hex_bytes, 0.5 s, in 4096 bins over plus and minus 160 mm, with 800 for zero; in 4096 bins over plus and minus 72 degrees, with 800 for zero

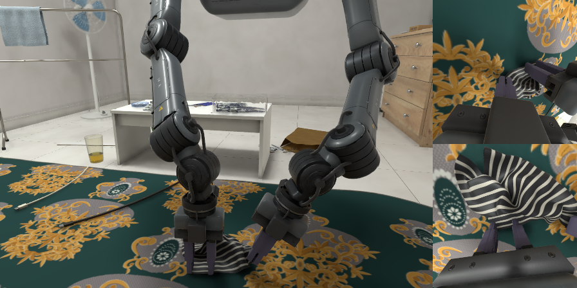R -38 421 519, -1 100 -7, 100 0 -10, 33. L 75 392 512, -45 89 6, -84 -45 31, 3. Base. Camera 584, 0 29 96, 100 1 0

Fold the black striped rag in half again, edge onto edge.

80B7DF80C800800800A63800800800800800800EF9800800800
